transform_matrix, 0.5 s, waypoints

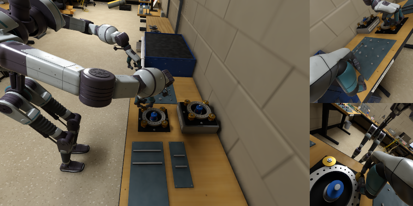R 686 -97 852, 1 2 -100, -100 7 -1, 5, tips 24 40 133, 27 77 135, 8 54 93. L 604 294 904, 0 0 -100, -91 42 0, 9, tips 24 -37 133, 27 -79 135, 8 -54 93. Base. Camera 655 -836 1554, 10 74 -66, 99 -6 8
right matrix: -0.070 -0.997 0.008 0.686 -0.997 0.071 0.018 -0.097 -0.018 -0.007 -1.000 0.852; gripper: 0.005; thumb: 0.024 0.040 0.133; index: 0.027 0.077 0.135; middle: 0.008 0.054 0.093
left matrix: -0.422 -0.907 0.001 0.604 -0.907 0.422 -0.001 0.294 0.000 -0.001 -1.000 0.904; gripper: 0.009; thumb: 0.024 -0.037 0.133; index: 0.027 -0.079 0.135; middle: 0.008 -0.054 0.093
base: 0.000 0.000 0.000

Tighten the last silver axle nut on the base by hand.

right matrix: 0.224 -0.974 0.008 0.685 -0.974 -0.224 -0.015 -0.099 0.017 -0.004 -1.000 0.851; middle: 0.008 0.054 0.092
left matrix: -0.422 -0.907 0.002 0.604 -0.907 0.422 -0.002 0.294 0.002 -0.002 -1.000 0.904
